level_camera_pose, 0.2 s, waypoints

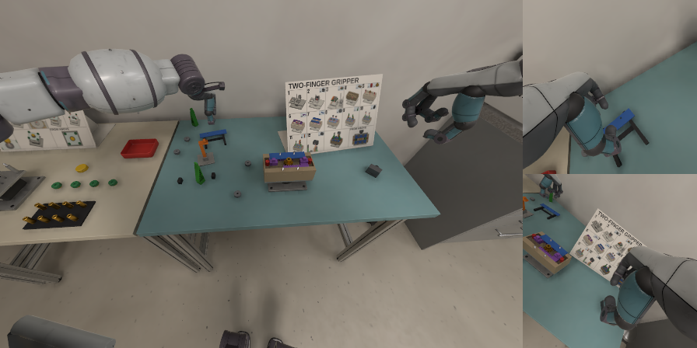R 382 262 347, 1 100 0, -26 0 97, 13, tips 24 34 133, 26 82 135, 9 54 93. L -214 444 683, 1 100 -2, 10 -2 -99, 24, tips 24 -27 134, 25 -89 135, 8 -54 93. Base. Head 11 51. Camera 561, 0 77 63, 100 0 0
R596566337501600500474500597013t500500500i500500500m500500500 L447611421501600498510498401024t500500500i500500500m500500500 B500500500 E500500

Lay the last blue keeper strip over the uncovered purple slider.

R596565337500600500474500597014i499501500 L445620428500600500524500403024
